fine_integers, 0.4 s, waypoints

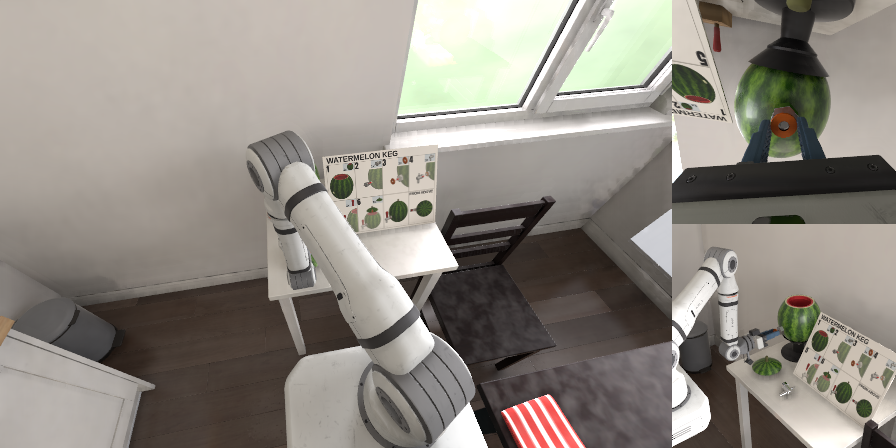R 611 162 168, 100 0 0, 0 97 -26, 31. Base. Head -10 50. Camera 0 137 837, 63 -11 -76, -17 -98 0
61147,16239,16784,-1996,15631,-2063,3129,0,0,0,-1744,8709

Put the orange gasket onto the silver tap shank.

61559,16189,16719,-1996,15630,-2065,2857,-5,0,0,-1750,8711
